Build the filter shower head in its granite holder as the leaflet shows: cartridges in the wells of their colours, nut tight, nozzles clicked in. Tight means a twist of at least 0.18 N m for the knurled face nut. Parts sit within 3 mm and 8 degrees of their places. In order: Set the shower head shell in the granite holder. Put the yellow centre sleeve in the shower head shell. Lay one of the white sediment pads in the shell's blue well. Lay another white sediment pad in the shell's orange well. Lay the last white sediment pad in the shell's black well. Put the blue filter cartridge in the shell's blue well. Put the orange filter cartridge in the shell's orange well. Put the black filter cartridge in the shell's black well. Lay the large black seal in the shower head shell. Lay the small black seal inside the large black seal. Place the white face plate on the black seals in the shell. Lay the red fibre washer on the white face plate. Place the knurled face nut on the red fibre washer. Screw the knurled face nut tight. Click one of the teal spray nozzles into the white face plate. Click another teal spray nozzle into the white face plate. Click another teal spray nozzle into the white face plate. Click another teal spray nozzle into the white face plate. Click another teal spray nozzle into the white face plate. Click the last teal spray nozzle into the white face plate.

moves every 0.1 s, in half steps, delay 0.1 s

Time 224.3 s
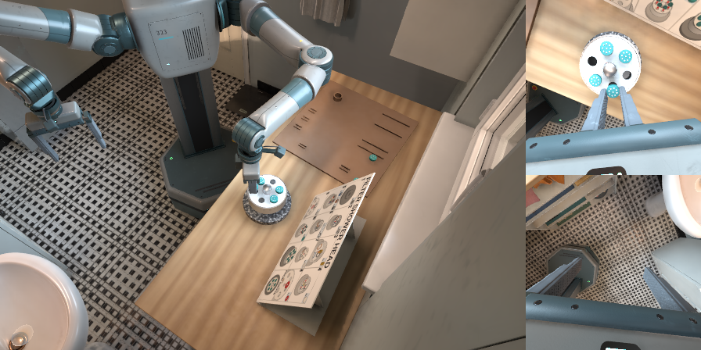C557 R357710410500600500406500466128e291621460 L487742395500600501503501400025e537676464

hold
L500500503
hold
hold
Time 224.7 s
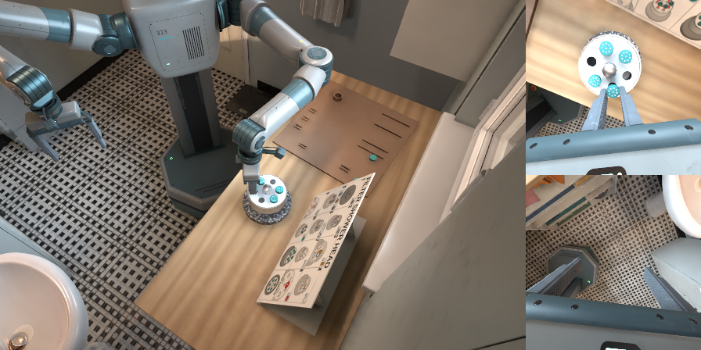C557 R356710410500600500406500466128e291621460 L487743395500600500502500400025e537677464

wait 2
L503498506
hold
L504498504
hold
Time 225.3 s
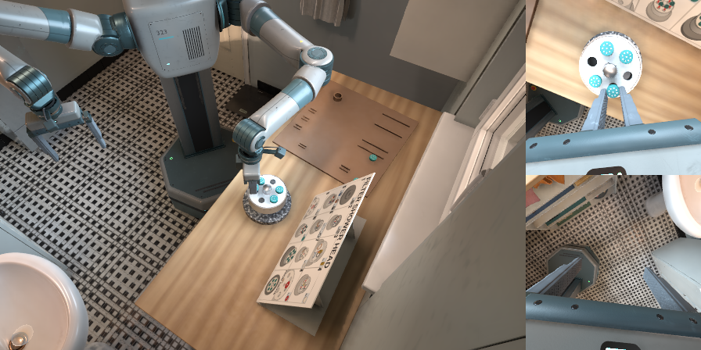C557 R356710410500600500406500466128e291621460 L487743395500600500503500400025e537677465

hold
hold
L500506503
L500514503499500501500
L501518501
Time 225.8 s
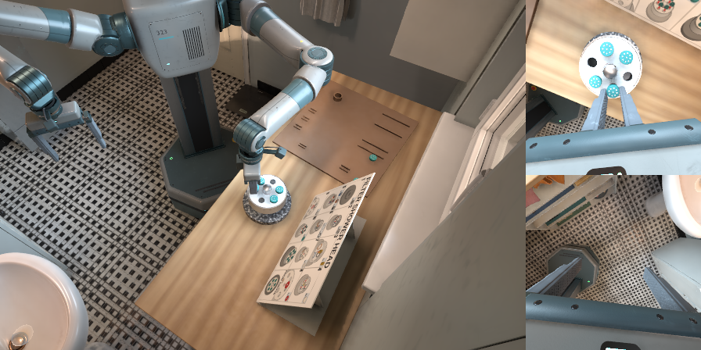C557 R356710410500600500406500466128e291621460 L488743395500600500503500400025e537677465

L501516501
L501516501
L500516503
L501516504
